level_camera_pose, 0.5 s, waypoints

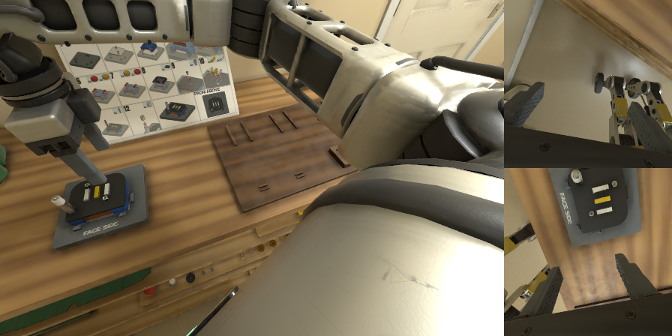R -258 258 228, 0 100 0, -35 0 94, 70. L -434 205 -117, 0 100 0, 77 0 64, 110. Base. Head -44 51. Camera 429, 0 78 63, 100 0 0
R436565307500600500465500594070 L392551221500600500577500564110 B500500500 E500500

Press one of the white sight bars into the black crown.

done
